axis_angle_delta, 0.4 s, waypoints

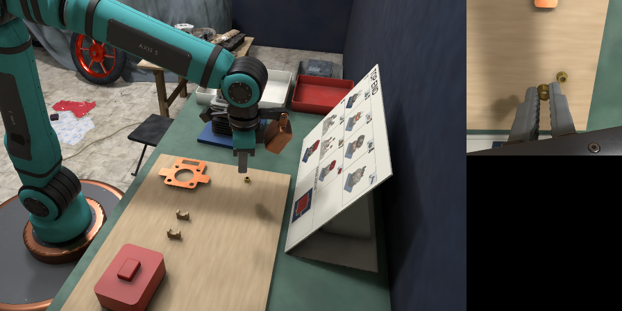R 632 -198 866, 0 1 -100, 9 100 1, 12. Camera 543 -861 1442, 8 77 -63, 100 -10 0

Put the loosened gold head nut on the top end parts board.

position: 0.0 -2.3 -5.8; rotation: -0.04 -0.02 -1.00 14.4; gripper: 0.6
